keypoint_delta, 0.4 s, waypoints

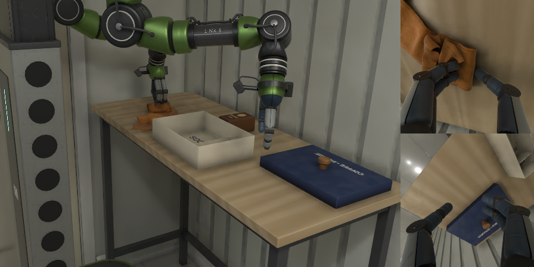R 167 360 1009, 1 98 17, 9 -17 98, 55, tips 0 -36 146, 12 35 146, -12 36 146. L -138 473 1641, 10 97 -21, -37 23 90, 29, tips 0 23 145, 12 -23 146, -12 -22 146. Base. Camera 497, 1 34 94, 100 -3 0

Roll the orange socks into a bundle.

R500500500500499504499501495t500500500i500500500m500500500 L499503502506497480501494492t500496499i500503500m500503500 B500500500
